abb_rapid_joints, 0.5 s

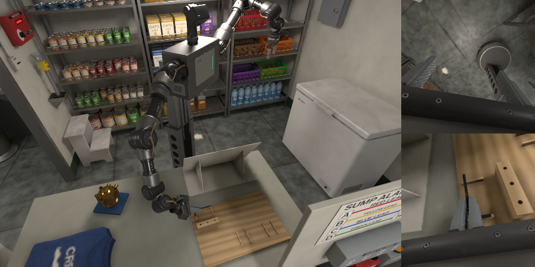R joints 34 66 -99 51 22 51 -114, 434 -576 45, 52 60 -61, 76 -65 0, 5. L joints -6 131 4 115 -66 35 126, 372 517 482, 0 0 -100, 0 -100 0, 110. Torso joints 940. Base. Camera 797 -1051 1023, -44 64 -63, 84 54 -4
T_ROB_R: MoveAbsJ [34.3,66.0,-98.9,51.0,21.5,50.6,-114.1], vmax, fine, tool0;
T_ROB_R: g_MoveTo 5.0;
T_ROB_L: MoveAbsJ [-5.9,131.5,3.6,114.8,-66.4,35.1,125.9], vmax, fine, tool0;
T_ROB_L: g_MoveTo 110.0;
Set_torso [939.6];
Set_base [0.0,0.0,0.0];

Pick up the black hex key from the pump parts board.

T_ROB_R: MoveAbsJ [39.8,75.3,-100.2,62.9,15.4,48.2,-107.0], vmax, fine, tool0;
T_ROB_R: g_MoveTo 0.0;
T_ROB_L: MoveAbsJ [-6.1,131.5,3.7,114.7,-66.4,35.1,125.9], vmax, fine, tool0;
